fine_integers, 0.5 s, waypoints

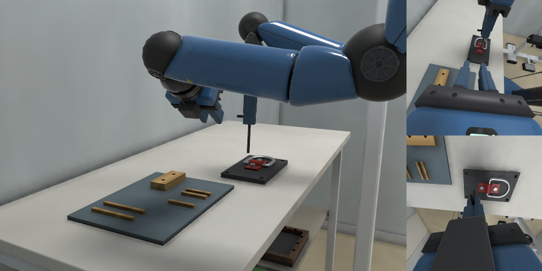R 536 -141 986, -1 11 -99, 16 -98 -11, 5. L 565 27 1021, 0 -82 -57, -100 0 0, 24. Camera 240 760 1159, 42 -88 -22, -91 -43 0
53606,-14102,98603,-30217,-2477,-9,532,56537,2733,102143,16424,-16408,8513,2384

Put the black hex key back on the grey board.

55325,-9804,100417,-27787,-1169,-75,0,56555,2727,102130,16426,-16408,8509,2384
